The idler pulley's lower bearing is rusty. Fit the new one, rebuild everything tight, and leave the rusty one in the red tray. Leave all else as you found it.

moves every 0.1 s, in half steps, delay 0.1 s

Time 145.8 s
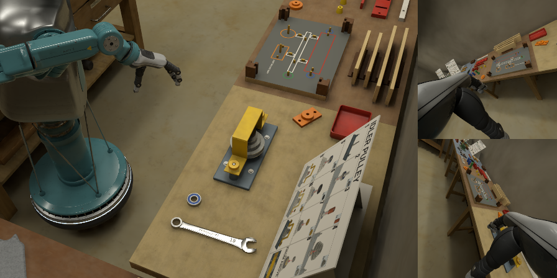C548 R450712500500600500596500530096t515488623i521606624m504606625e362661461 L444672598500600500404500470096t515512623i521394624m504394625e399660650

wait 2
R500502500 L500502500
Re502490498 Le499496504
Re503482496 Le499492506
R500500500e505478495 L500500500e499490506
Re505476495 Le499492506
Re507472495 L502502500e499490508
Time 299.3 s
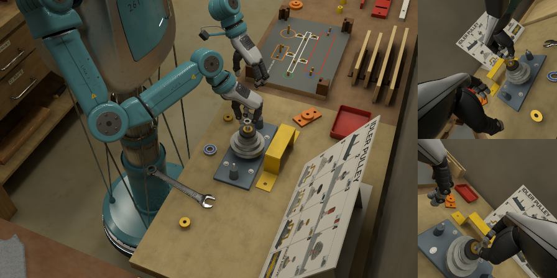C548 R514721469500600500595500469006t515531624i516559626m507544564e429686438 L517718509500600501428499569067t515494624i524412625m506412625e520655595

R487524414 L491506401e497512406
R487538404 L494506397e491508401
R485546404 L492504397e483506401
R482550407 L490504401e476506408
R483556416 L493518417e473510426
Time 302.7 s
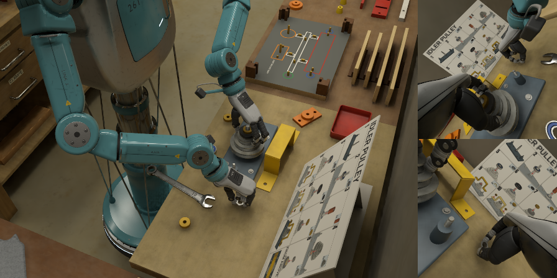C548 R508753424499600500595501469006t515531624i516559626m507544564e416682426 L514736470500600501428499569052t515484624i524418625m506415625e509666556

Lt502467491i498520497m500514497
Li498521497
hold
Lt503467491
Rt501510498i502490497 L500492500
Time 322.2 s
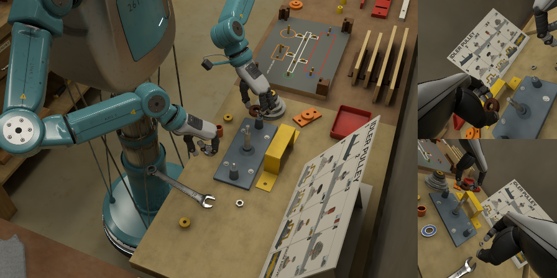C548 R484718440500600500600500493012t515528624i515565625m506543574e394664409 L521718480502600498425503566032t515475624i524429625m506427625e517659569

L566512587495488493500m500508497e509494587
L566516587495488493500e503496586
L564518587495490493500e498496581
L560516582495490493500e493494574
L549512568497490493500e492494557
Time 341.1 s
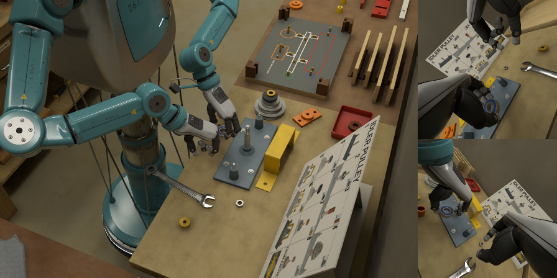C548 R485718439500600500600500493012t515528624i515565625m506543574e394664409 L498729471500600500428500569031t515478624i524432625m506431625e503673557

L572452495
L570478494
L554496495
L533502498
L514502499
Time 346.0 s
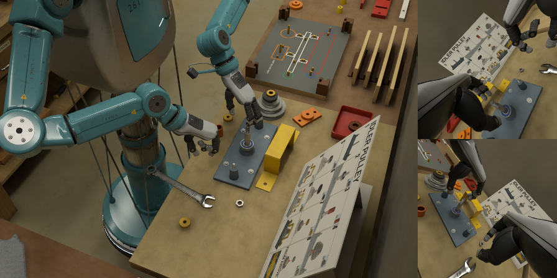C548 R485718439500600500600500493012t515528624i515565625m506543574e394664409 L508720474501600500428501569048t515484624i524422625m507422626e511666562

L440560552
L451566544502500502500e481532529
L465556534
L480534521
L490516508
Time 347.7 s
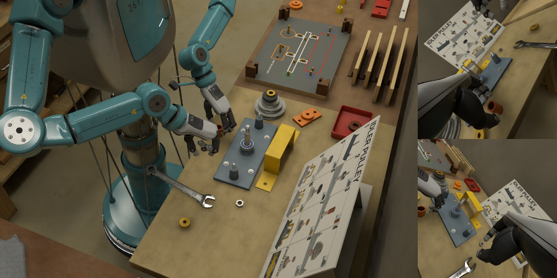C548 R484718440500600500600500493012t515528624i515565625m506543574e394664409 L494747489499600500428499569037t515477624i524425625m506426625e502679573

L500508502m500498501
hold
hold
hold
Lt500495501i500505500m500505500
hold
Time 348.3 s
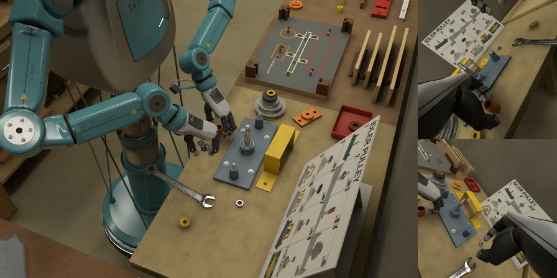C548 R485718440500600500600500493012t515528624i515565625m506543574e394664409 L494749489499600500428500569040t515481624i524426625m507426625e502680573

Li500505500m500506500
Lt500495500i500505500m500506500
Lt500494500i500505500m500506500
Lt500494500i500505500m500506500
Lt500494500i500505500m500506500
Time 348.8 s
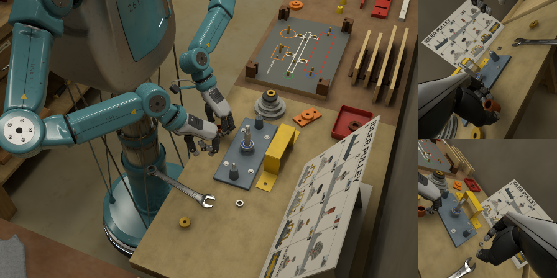C548 R485718440500600500600500493012t515528624i515565625m506543574e394664409 L494749489499600500428500569024t515474625i524434625m507435626e502680573

Lt500497500i500505500m500501500
Lt500500499i500503500m500500499
L500500500t500492498i499502499m500505498
Lt501486496i499504498m499508497
Li499504498
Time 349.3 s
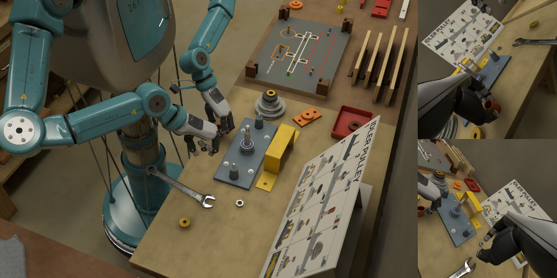C548 R485718440500600500600500493012t515528624i515565625m506543574e394664409 L494749489499600500428500569019t515471625i524438626m507437626e502680573

hold
L502492498i499505499
L504478499
L511460494
L519442485
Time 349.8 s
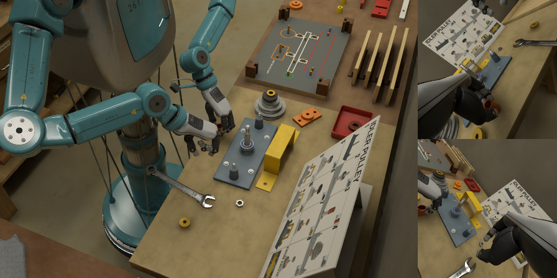C548 R485718440500600500600500493012t515528624i515565625m506543574e394664409 L495747489499600500428500569017t516470624i523438625m506438626e503679573

L529430473t500487496e528466481
L537424464t500485496i499506498m500508497e531458473
L542422457t501484495i499507497m500509496
L544426457
L545432455t501484495
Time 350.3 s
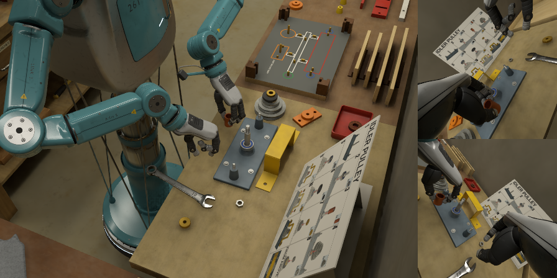C548 R485718439500600500600500493012t515528624i515565625m506543574e394664409 L503729482499600500428500569016t515469624i523438625m506438626e509671568

L545444453500500498500i499506498
L542464459
L534488468
L522500480
L512502492
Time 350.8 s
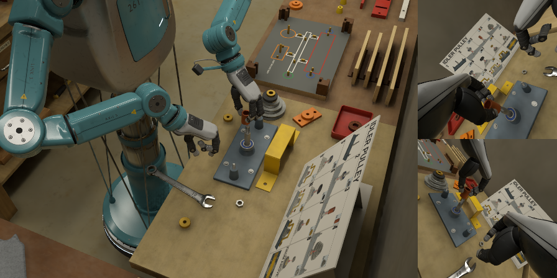C548 R485718439500600500600500493012t515528624i515565625m506543574e394664409 L514718471500600500428500569016t515469624i524439625m506438625e512664560

L502500498
hold
hold
hold
L496506501e502496500
L491512503500500498500
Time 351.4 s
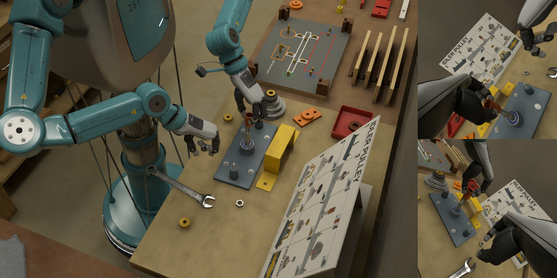C548 R485718440500600500600500493012t515528624i515565625m506543574e394664409 L515718470500600500428500569016t515469624i524439625m506438625e512664560

L494518501
L498524500
L500532500
L498540500
L498546502
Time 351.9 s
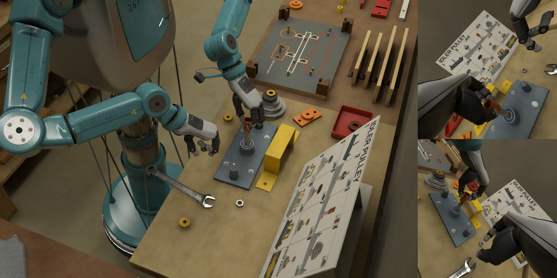C548 R484718439500600500600500493012t515528624i515565625m506543574e394664409 L514724470501600500428500569016t515469624i524439625m506438625e510665559

L497548504
L499548504
L499544504
L499534504
L498524502e496504497
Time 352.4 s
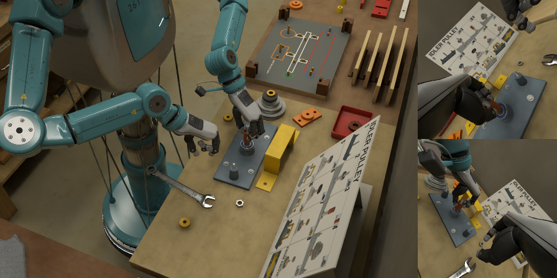C548 R485718439500600500600500493012t515528624i515565625m506543574e394664409 L514736471501600500428501569016t516469624i524438625m506437625e506671559

Lt499485495
L500504502
hold
hold
hold
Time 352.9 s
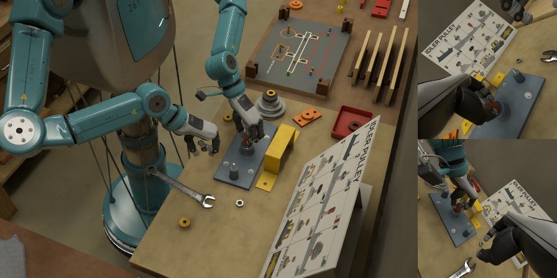C548 R485718440500600500600500493012t515528624i515565625m506543574e394664409 L514739471501600500428501569016t515469624i524438625m506437625e506671558

Lt500493498i500504499m500505498
Lt501500500i500500501m500501500
L500498502t500501500i500499500m500499500
Lt500501500i499498500m500499500
L500500500t499502499i500498499m500498499
Lt500503500i500498500m500498500
Lt500509500i500491500m500491500
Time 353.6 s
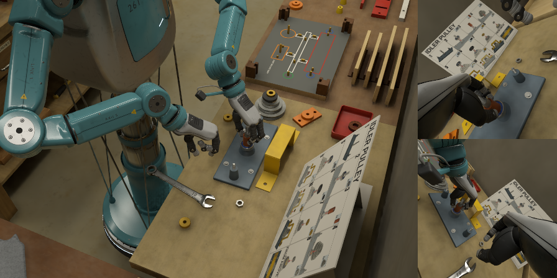C548 R485718440500600500600500493012t515528624i515565625m506543574e394664409 L514739471501600500428500569022t515471624i524435625m506434625e506671558

Lt500513500i500486500m500487500
Lt500517500i500483500m500484499
Lt500518500i500483500m500484499
Lt500516500i500485500m500485500
Li500491500
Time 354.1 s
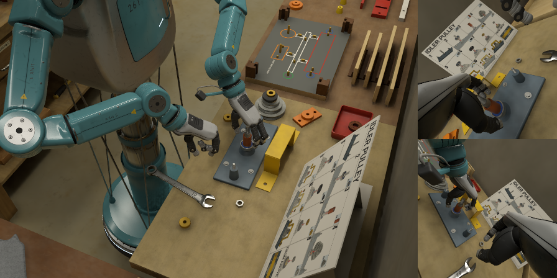C548 R485718440500600500600500493012t515528624i515565625m506543574e394664409 L514739471501600500428500569064t515492624i524413626m506414625e506671558

hold
Lt500502500
hold
hold
L500490500
L500470500
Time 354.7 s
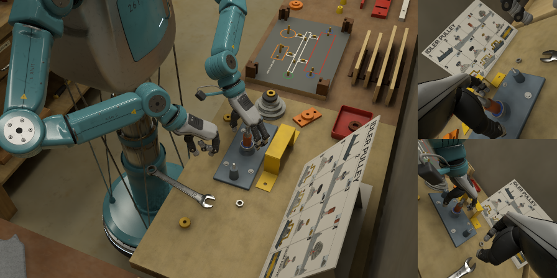C548 R485718440500600500600500493012t515528624i515565625m506543574e394664409 L514738471501600500428500569078t515500624i524407625m506407625e506671558

L500452500
L498442502
L501438506
L507438516e527472519
L520450538e532472538
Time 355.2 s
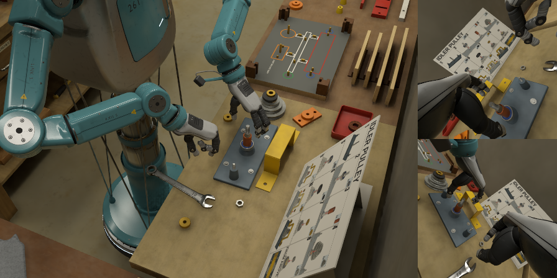C548 R484718440500600500600500493012t515528624i515565625m506543574e394664409 L514725472501600500428501569078t515500624i524407625m506406625e509667560

L531470565e533480565
L542494583e528488582
L545512589
L545520587
L541524587502500502500
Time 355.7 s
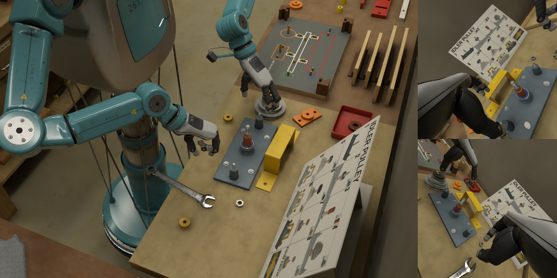C548 R485718440500600500600500493012t515528624i515565625m506543574e394664409 L524721491501600500428501569078t515500624i524407625m506406625e517663577

L539524586
L540520584e500482579
L533516575e498480569
L524514557
L514510537
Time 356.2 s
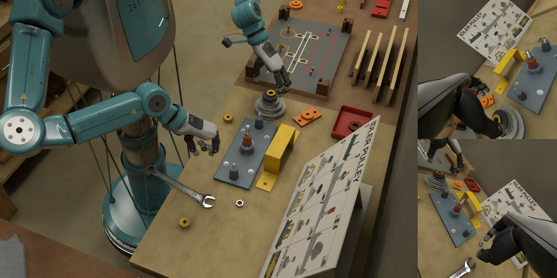C548 R485718440500600500600500493012t515528624i515565625m506543574e394664409 L533726512500600500428500569078t515500624i524407625m506406625e517660599

L505504515
hold
hold
hold
hold
L506516501
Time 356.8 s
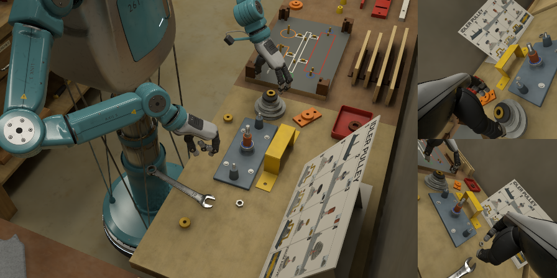C548 R484718440500600500600500493012t515528624i515565625m506543574e394664409 L534727515500600501428500569078t515500624i524407625m506406625e516659603

L510532502500500502500
L506546501
L500550498
L498552500
L500548502
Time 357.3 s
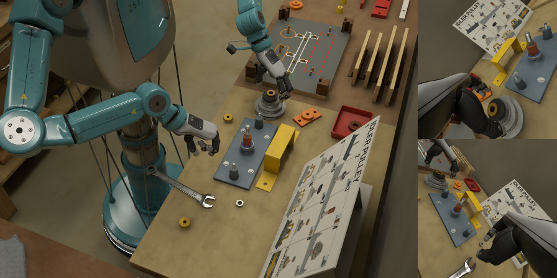C548 R485718440500600500600500493012t515528624i515565625m506543574e394664409 L535737515499600500428499569078t515500624i524407625m506406625e514663601

L500538502
L498528500
L500514500e501502496
hold
L500500500
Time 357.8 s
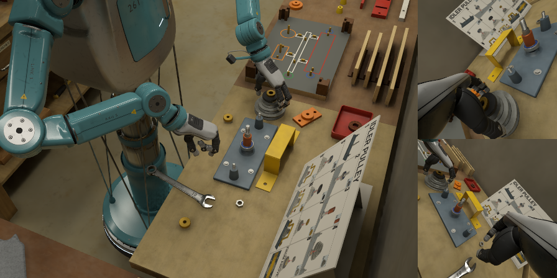C548 R484718440500600500600500493012t515528624i515565625m506543574e394664409 L535744515499600500428499569078t515500624i524407625m506406625e512667599

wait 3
Lt500494500i500505500m500505500
hold
Lt500494500m500505500
Lt500494500i500505500m500505500
Lt500495500m500505500
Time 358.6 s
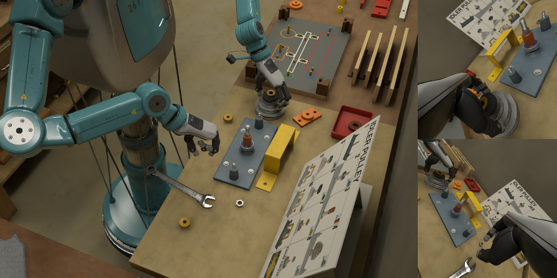C548 R485718440500600500600500493012t515528624i515565625m506543574e394664409 L535744515499600500428499569068t515494624i524411625m506411625e512667599

Lt500495500i500505500m500505500
Lt500495500i500505500m500505500
Lt500496500i500505500m500505500
Lt500496500i500505500m500505500
Lt500501500i500505500m501500500
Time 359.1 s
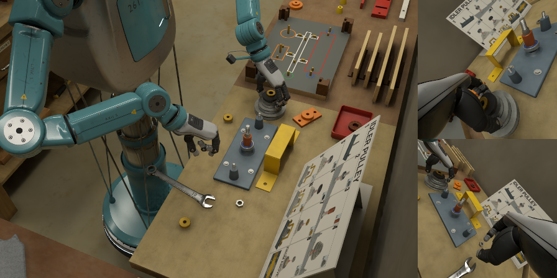C548 R485718440500600500600500493012t515528624i515565625m506543574e394664409 L535744515499600500428499569054t515487624i524419625m506419626e512667599

Lt500495500i500502500m500503499
Lt501482498i499507499m500509498
Lt502470494i498513498m499515496
Lt502467492i498516497m499516496
Lt502467492i498517497m500518496
L500490500i499518497
L500474502t502467491m500518495
L499456496i498517497
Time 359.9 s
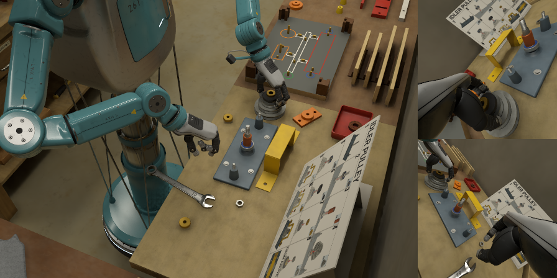C548 R485718440500600500600500493012t515528624i515565625m506543574e394664409 L535744515499600501428499569049t515485625i524422625m506421625e512666599

L499442492
L493428482
L487420473e518470491
L478422462e519474475
L475432449e517484460
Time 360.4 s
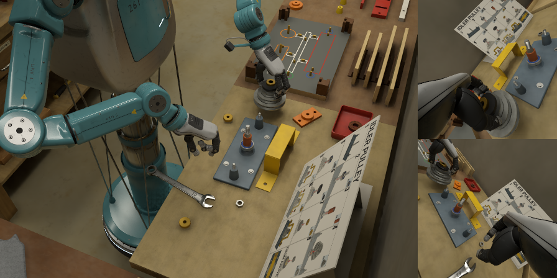C548 R485718440500600500600500493012t515528624i515565625m506543574e394664409 L533729512499600500428499569048t515485625i524422625m506421626e516661600

L471442438e516492446
L467452433e511496437
L464456428e507496430
L465456425e504494423
L464460420e498494418
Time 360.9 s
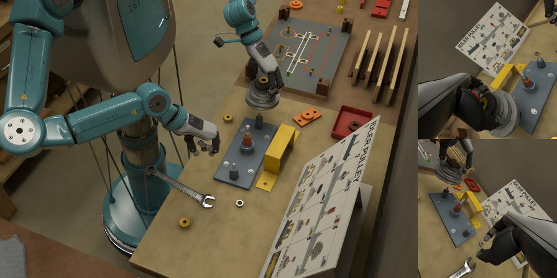C548 R485718439500600500600500493012t515528624i515565625m506543574e394664409 L526715496499600501428499569048t515485624i524422625m506421626e519659586

L464472420e493498417
L465486423e486502420
L468498429e481504427
L474508442498500498500e480506443
L482522462e482512464
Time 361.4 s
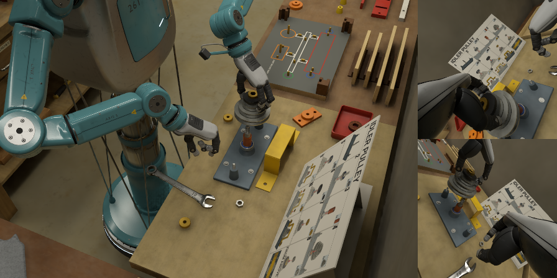C548 R485718439500600500600500493012t515528624i515565625m506543574e394664409 L517710476499600501428499569048t515485624i524422625m506421626e516659565

L489532482e485516483
L497534493e489516494
L498534500e492514501
L497532504e491514503
L495522503e493510503
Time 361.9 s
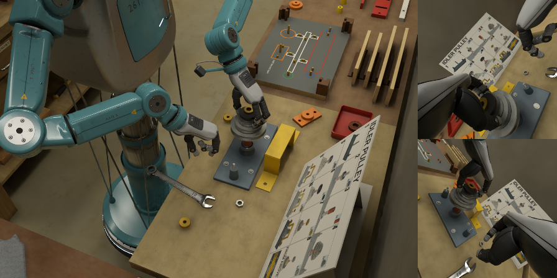C548 R485718440500600500600500493012t515528624i515565625m506543574e394664409 L514719470500600500428500569048t515485624i524422625m506421626e512663559

L498510502
hold
L500496500
hold
hold
